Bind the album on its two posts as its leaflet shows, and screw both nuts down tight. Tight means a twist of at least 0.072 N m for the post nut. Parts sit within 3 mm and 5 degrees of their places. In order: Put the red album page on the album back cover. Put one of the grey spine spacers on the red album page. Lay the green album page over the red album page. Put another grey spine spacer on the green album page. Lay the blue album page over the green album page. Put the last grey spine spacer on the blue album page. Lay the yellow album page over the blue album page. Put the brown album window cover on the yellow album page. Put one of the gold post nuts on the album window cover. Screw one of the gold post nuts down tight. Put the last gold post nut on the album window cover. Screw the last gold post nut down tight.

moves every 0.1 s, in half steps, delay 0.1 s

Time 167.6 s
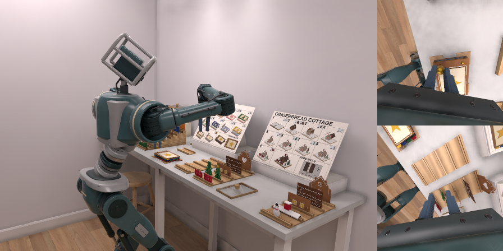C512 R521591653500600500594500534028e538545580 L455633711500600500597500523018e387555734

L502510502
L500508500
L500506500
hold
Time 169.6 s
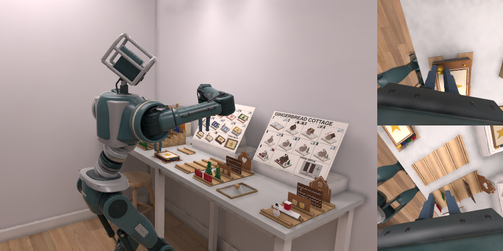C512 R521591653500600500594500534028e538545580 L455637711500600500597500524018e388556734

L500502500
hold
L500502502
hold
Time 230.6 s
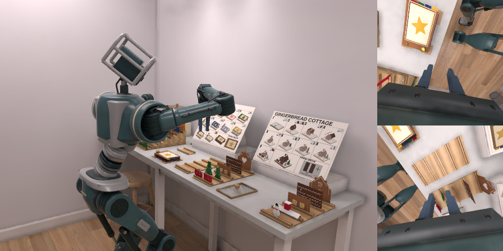C512 R520591656500600500593500536028e539545583 L438611702500600499425499433036e371577731

B510511546
B513513557
B515515565
B516516569
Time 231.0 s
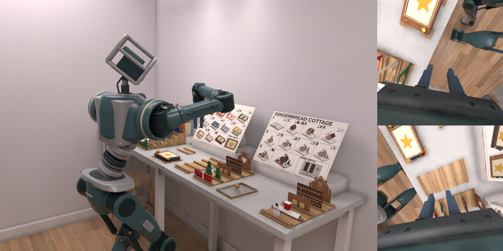C512 R513591676500600500588500548028e541545602 L425611711500600499435499424036e358577730

B516516569
B515515564
B512513555
B509509542
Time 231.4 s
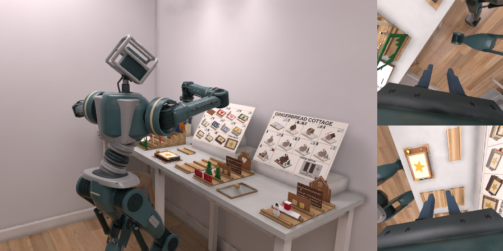C512 R495591706500600500575500566028e538545644 L402611720500600499454499411036e330577722

B506506528
B503503512
B501501503
B500500501
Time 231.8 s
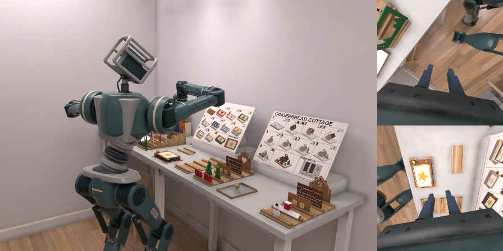C512 R490591712500600500571500570028e536545652 L396611721500600499458499409036e324577720

B501500503
B501501505
B502502507
B502502508
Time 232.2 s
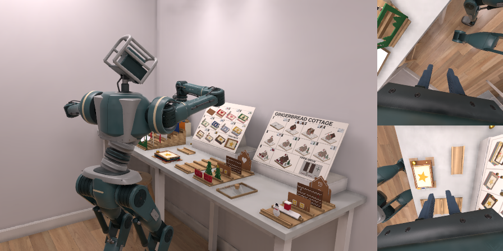C512 R489591713500600500570500571028e536545654 L394611721500600499460499409036e322577719

B502502509
B502502511
B503502512
B504503513
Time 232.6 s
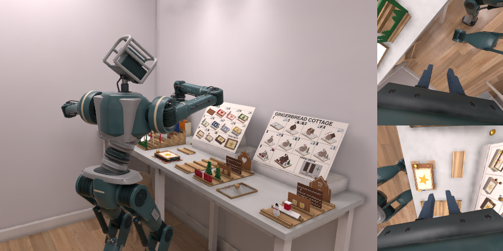C512 R486591716500600500568500573028e534545659 L391611722500600499463499407036e319577717

B504503514
B503503515
B503504515
B504504516
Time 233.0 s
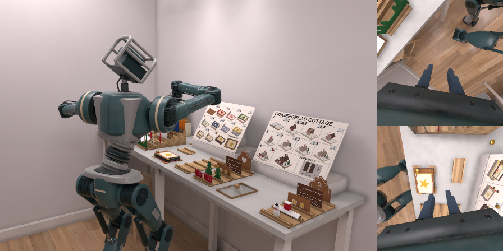C512 R482591721500600500565500576028e533545665 L387611722500600499466499406036e316577716

B504504517
B504504517
B504504517
B504503517
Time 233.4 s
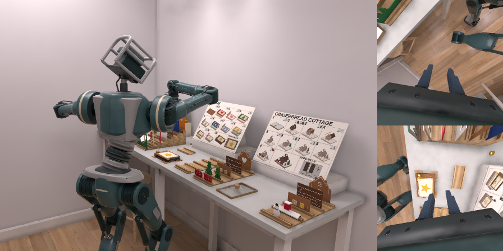C512 R475591727500600500560500580028e529545675 L380611723500600499472499404036e309577712

B504503517
B504504517
B504504517
B504504517
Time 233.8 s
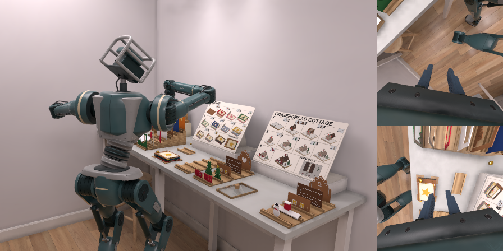C512 R469591732500600500556500583028e525545683 L374611723501600499477499403036e304577708

B504504516
B504503516
L500500500 B504503515
B503503514
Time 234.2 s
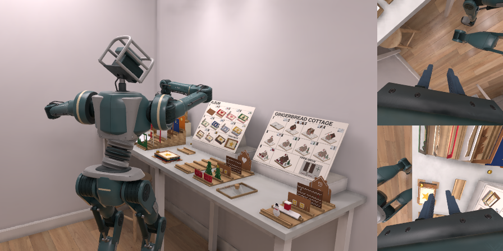C512 R463591737500600500552500585028e522545690 L369611723501600499482499402036e299577705

B503503513
B503503512
B502502510
B502502509
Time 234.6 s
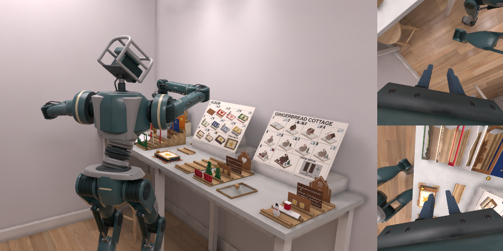C512 R458591740500600500549500587028e519545696 L365611723501600499485499401036e296577702

B502502508
B502501506
B501501505
B501501504
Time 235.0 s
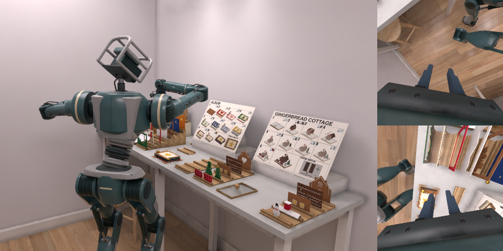C512 R456591742500600500547500588028e517545699 L363611723501600499487499401036e294577701

hold
hold
hold
hold
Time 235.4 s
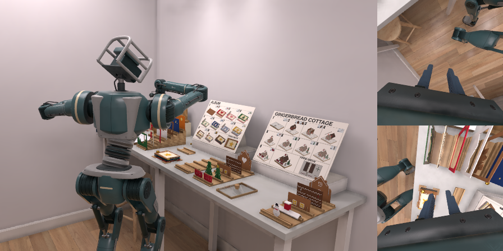C512 R455591742500600500547500588028e517545699 L363611723501600499487499401036e294577700

hold
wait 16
R502500500 B500501500
R508500500 B499503500
R514500501 B499506500
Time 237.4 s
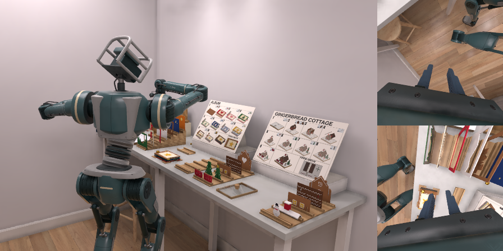C512 R456591742500600500547500588028e517545699 L362611723501600499488499401036e293577700

R516500499 B498508500
R520500500 B498510500
R526500502 B497512500
R528500502 B497514500
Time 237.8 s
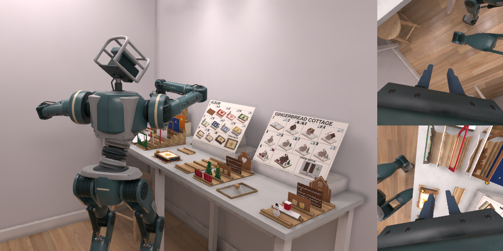C512 R456591742500600500547500588028e516546696 L358611723501600499487499401036e289577700

R529500500 B497514500
R531500500 B497514500
R530500502 B497514500
R528500502 B497514500
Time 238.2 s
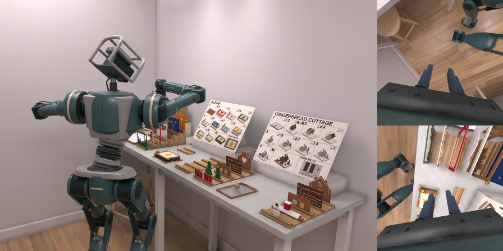C512 R456591742500600500547500588028e513547693 L351611722501600499487499401036e283577700

R526500502 B497513500
R524500501 B497512500
R520500500 B498510500
R515500499 B499507500
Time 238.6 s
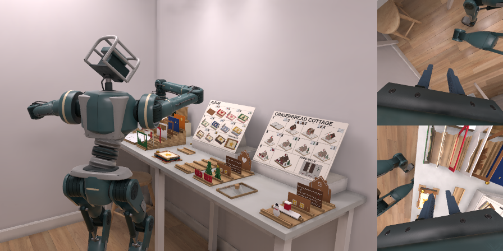C512 R456591742500600500547500588028e510547690 L346611722501600499487499401036e277577700

R510500500 B499504500
hold
R498500500 B500500501
R498500500 B500500502
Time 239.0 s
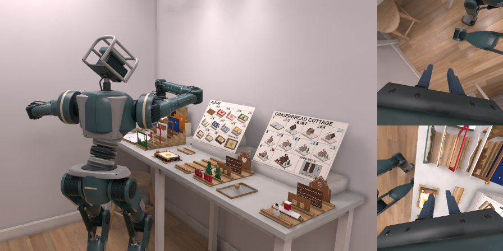C512 R456591742500600500547500588028e509547690 L345611722501600499488499401036e276577699

R502500498500502500500 B500500504
R508500493 B500500505
R512500492500504500500 B500500507
R514500493500504500500 B501500509
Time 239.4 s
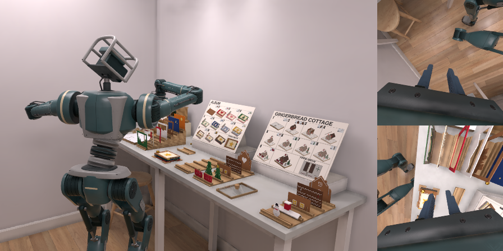C512 R456591742500600500547500588028e510548690 L343611721501600499489499401036e275577698

R512500490500504500500 B501500510
R515500489500504500500 B500499511
R519500488500506500500 B500499513
R521500486500506500500 B501500515
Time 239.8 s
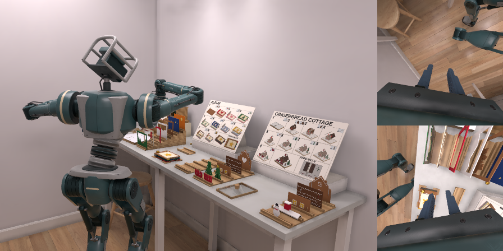C512 R456591742500600500547499588028e511548692 L341611720501600499493499400036e274577694

R521500486500506500500 B501500516
R521500486500506500500 B501499517
R526498483500508500500 B500499518
R528500482500508500500 B500499519
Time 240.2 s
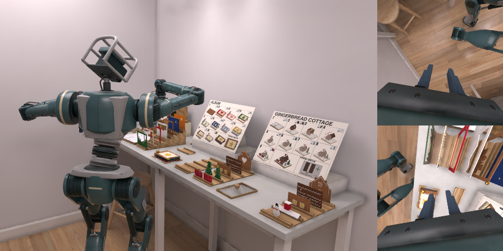C512 R456591742500600501547499588028e512549693 L337611717501600499498499400036e271577688

R527500481498508500500 B501499520
R527500481498508500500 B501499521
R530500482500508500500 B501499522
R531500478500508500500 B501499522
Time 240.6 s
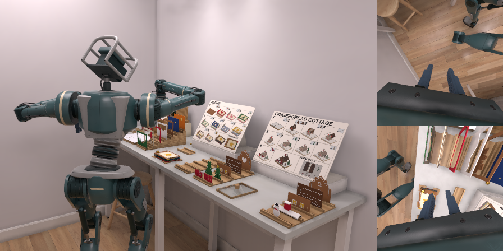C512 R456591742500600500547500588028e514550696 L332611713501600499504499400036e268577680

R531500478500510500500 B501499523
R533500478500510500500e524498466 B501500524
R533500478500510500500 B501500524
R532500476500510500500 B501499524
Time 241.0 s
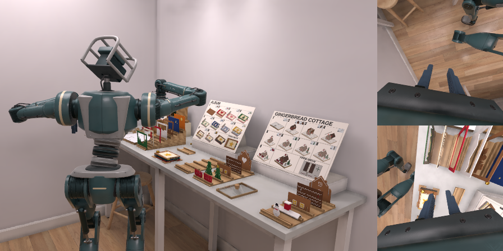C512 R455591742500600501547500588028e515551698 L327611709501600499511499401036e266577671

R534500477498510500500 B501499524
R533500478498510500500 B501499524
R531500478500510500500 B501499524
R532500476500508500500 B501499524
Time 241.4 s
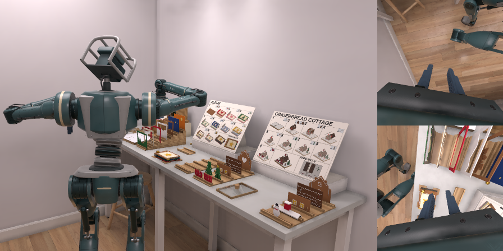C512 R455591742500600500547500588028e516553700 L322611704501600499519499402036e264577662

R533500478500508500500 B501499524
R531500480500510498500 B500499524
R529500480500510498500 B500499523
R529500480500508500500 B501499522
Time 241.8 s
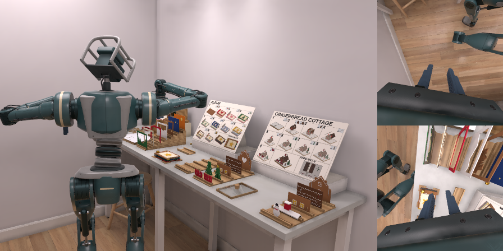C512 R455591742501600501547499588028e517555702 L318611699501600499526499403036e263577652

R531500480500508500500 B501499521
R528500482498508500500 B501499520
R526500483500508500500 B501499519
R524500485500508500500 B501500518
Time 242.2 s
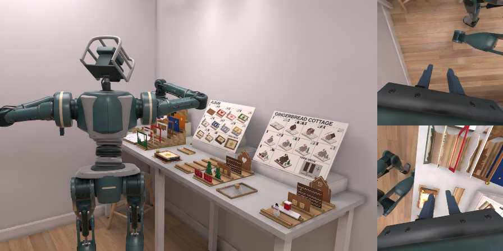C512 R455591742500600501547499588028e517557704 L315611694501600499532499405036e263577644

R524500485500506500500 B501500517
R522500484500506500500 B500499516
R519500486500506500500 B500499515
R519500490500506500500 B500499513
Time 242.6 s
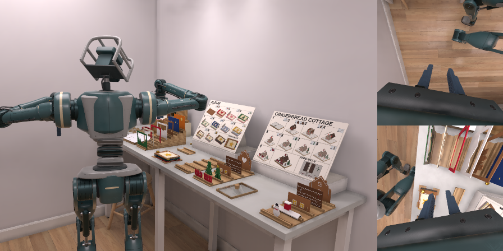C512 R455591742500600501547499588028e517559704 L313611691501600499536499407036e263577639

R514500491 B501500511
R514500491498504500500 B501500510
R512500492 B500500509
R509500494500502500500 B500500507
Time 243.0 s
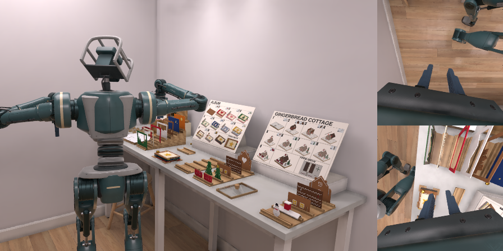C512 R455591742500600500547500588028e516560705 L311611688501600499539499408036e263577634

R508500493500502500500 B500500506
R505500497500502500500 B500499504
hold
R502500500
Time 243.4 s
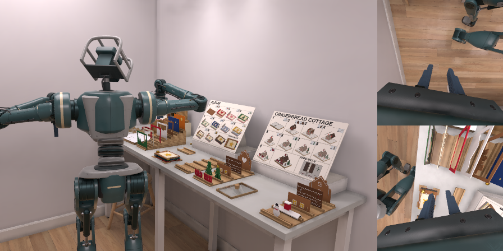C512 R455591742500600500547500589028e517561706 L311611687501600499540499409036e263577632

hold
hold
R509500504500500500503
R520500510500500500506
R530500521
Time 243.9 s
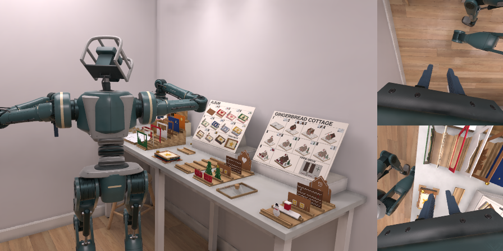C512 R457591743500600500547500589033e517561704 L310611687501600499540499409036e263577632

R541500529500500500506
R549498537
R556498543500502500506
R558500543
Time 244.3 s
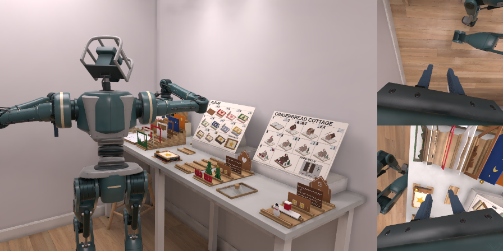C512 R466590750500600500547500588044e518562702 L311611687501600499540499409036e263577632

R558500543500500498506
R559500541500500498500
R557500541500502500506
R557502541
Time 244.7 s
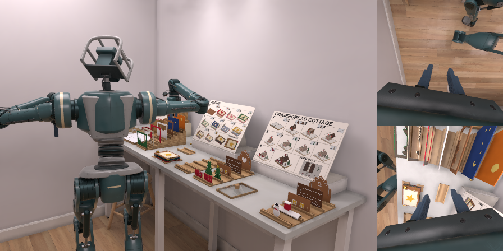C512 R479590759500600499547501588056e519563701 L310611687501600499540499409036e263577632

R557504541502500498506
R554502542502500498500
R554500542500500500506
R556502543500502500500
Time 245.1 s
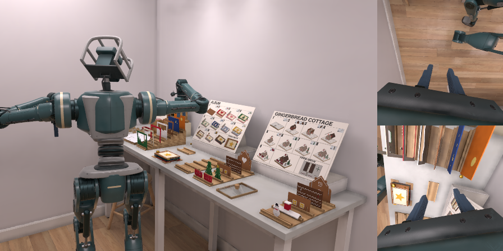C512 R492591768500600500548500588068e518562703 L311611687501600499540499409036e263577632

R556504543500502498506
R551508548
R544514554502500498505
R536518559
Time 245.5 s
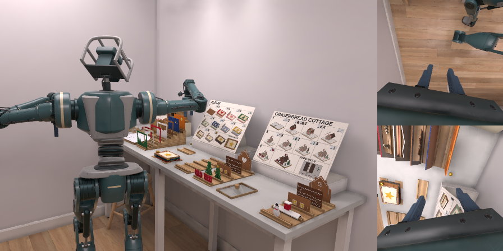C512 R503592778500600499549501587080e515561709 L311611687501600499540499409036e263577632

R534520559500500500505
R529524553e471488539
R525530544e476490534
R516536530502500498500e486498517
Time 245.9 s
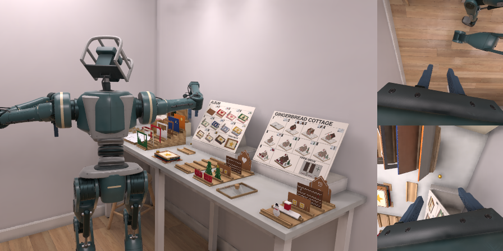C512 R511597790499600499549501587086e509559717 L310611687501600499540499409036e263577632

R505542515
R498540508
R497540503
R498538502
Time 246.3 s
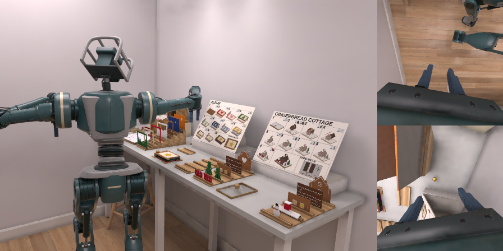C512 R512606793500600500548500587086e509560718 L310611687501600499540499409036e263577633

R498530502
R500522502
R500516500
hold
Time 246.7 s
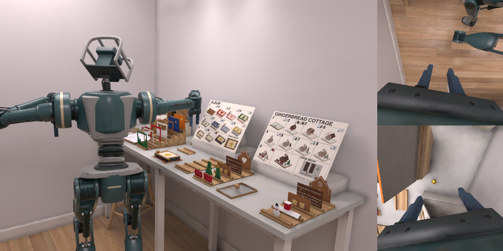C512 R512612793500600500549500587086e509562718 L310611687501600499540499409036e263577633

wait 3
R500500500
hold
hold
R500506500
R500512500
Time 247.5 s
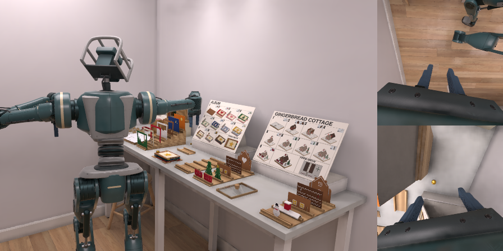C512 R512613793500600500548500587086e509562718 L311611687501600499540499409036e263577633

R502516500
R502520500
R502526500
R500530500
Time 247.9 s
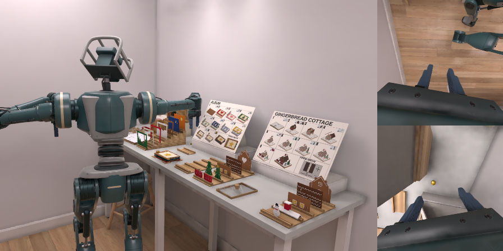C512 R512617793500600500548500587086e509563718 L311611687501600499540499409036e263577633

R500532500
R498532500
R498532500
R500532502
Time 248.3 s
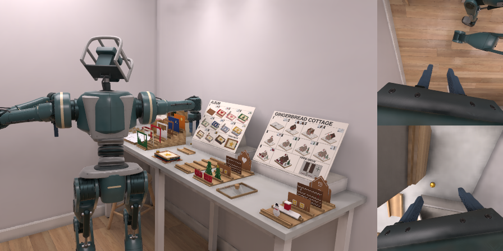C512 R512624793500600500549500587086e509564718 L311611687501600499540499409036e263577633

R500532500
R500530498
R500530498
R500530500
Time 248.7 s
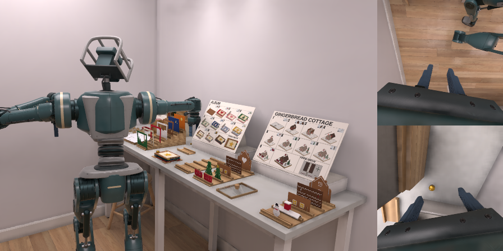C512 R512631793500600500549500587086e509566718 L311611687501600499540499409036e263577633

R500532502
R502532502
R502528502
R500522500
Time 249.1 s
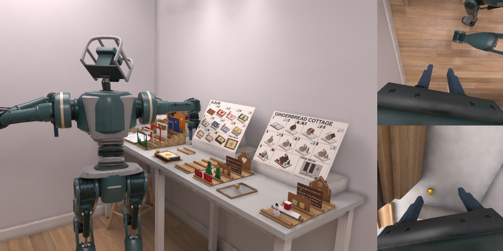C512 R512638793500600500549500587086e507568720 L311611687501600499540499409036e263577633

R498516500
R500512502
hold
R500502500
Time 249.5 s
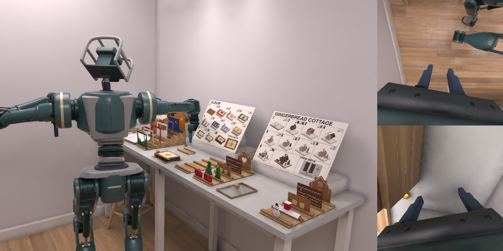C512 R512641793500600500549500587086e507568721 L310611687501600499540499409036e263577633

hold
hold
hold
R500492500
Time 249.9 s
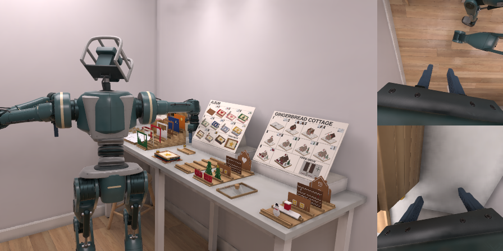C512 R512641793500600500548500587086e507568720 L311611687501600499540499409036e263577633

R500482502
R500472502
R500464500
R500454498502500500500
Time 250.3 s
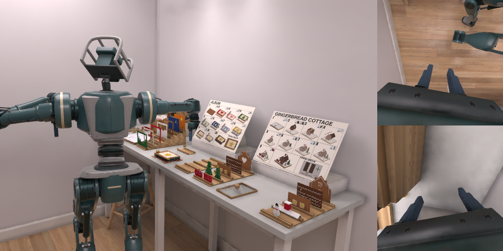C512 R512635794500600500548500587086e508567720 L311611687501600499540499409036e263577633

R501444496
R501442496
R498444500
R500446500
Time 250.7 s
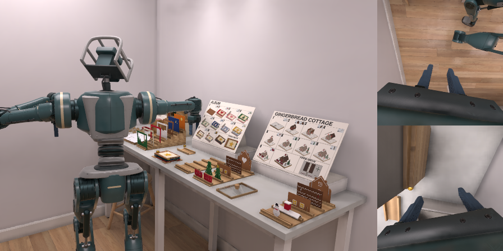C512 R512623793500600501548499587086e510564717 L310611687501600499540499409036e263577633

R498448500
R499450496500498500500
R498450489500494500500
R497462475498488500500
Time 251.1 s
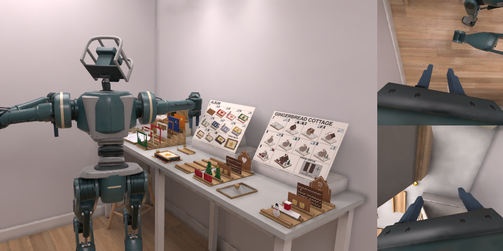C512 R511612792500600501547499588086e510562716 L311611687501600499540499409036e263577633

R494474460498482500500
R494480450500476500500
R493482447500472500500
R491486449500472500500
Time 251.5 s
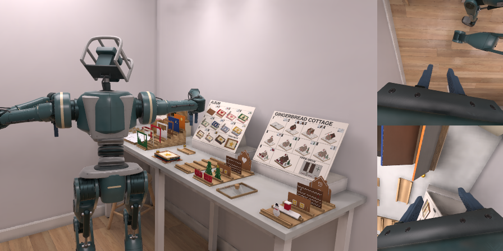C512 R510607782500600501531499595086e516563707 L311611687501600499540499409036e263577633

R489492455500472500500
R488498463498470502500
R484504470498466502500
R483506476500466500500
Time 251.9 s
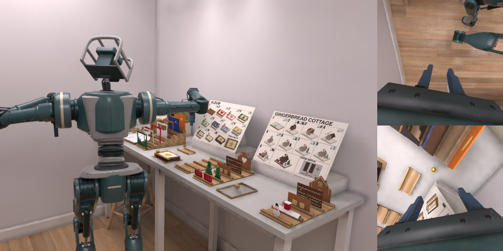C512 R507606773500600501508499600086e519563700 L311611687501600499540499409036e263577633

R482506478500466500500
R482508478500466500500
R482510478498466500500
R484508478498466502500
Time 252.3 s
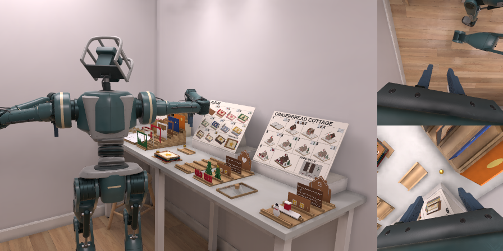C512 R503608768500600501482499598086e521564696 L311611687501600499540499409036e263577633

R486510479500466502500e506510483 Le500498500
R486516481500470500500
R487524485500476500500
R494538491500486500500
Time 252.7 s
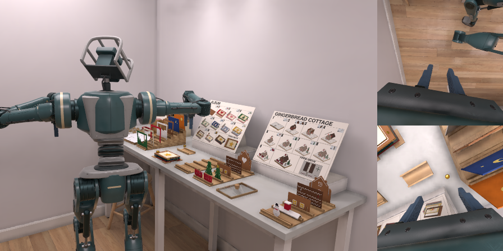C512 R500611764500600500460499592086e522565692 L311611687501600500540499409036e263577632

R498550498
R500556502
R500558502
R498556502500500500500
